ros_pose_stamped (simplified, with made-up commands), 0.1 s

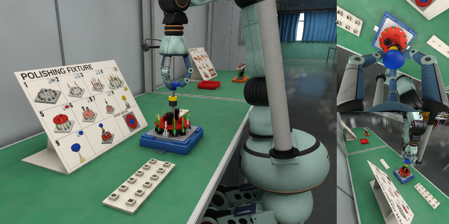R 239 289 207, 1 0 -100, -2 -100 0, 44, tips 0 -29 146, 28 16 146, -24 14 146. Base. Camera -66 1028 347, 38 -88 -29, -92 -40 0
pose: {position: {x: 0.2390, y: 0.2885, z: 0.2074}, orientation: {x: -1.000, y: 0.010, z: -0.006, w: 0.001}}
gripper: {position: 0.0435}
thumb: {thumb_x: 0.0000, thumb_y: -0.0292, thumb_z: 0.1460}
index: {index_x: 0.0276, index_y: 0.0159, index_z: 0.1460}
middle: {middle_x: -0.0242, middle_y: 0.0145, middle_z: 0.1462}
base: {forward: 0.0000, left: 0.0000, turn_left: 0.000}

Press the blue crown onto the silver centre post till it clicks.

pose: {position: {x: 0.2399, y: 0.2891, z: 0.2043}, orientation: {x: -1.000, y: 0.009, z: -0.006, w: 0.002}}
gripper: {position: 0.0289}
thumb: {thumb_x: 0.0000, thumb_y: -0.0174, thumb_z: 0.1421}
index: {index_x: 0.0124, index_y: 0.0062, index_z: 0.1400}
middle: {middle_x: -0.0088, middle_y: 0.0049, middle_z: 0.1395}
base: {forward: -0.0001, left: 0.0002, turn_left: 0.000}
